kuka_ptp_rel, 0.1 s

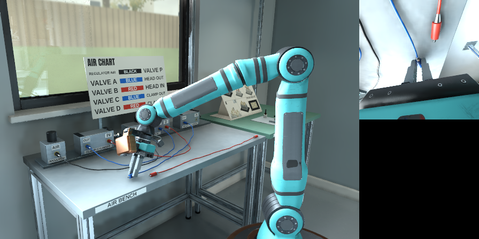R joints -36 -2 119 25 52 -69, 490 407 23, -2 40 -92, -100 -3 0, 13. Camera -278 1014 483, 64 -73 -25, -75 -66 1

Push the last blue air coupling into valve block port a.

PTP_REL {A1 0.46, A2 -0.67, A3 -0.77, A4 -0.64, A5 0.89, A6 1.77}
GRIP(0.0)
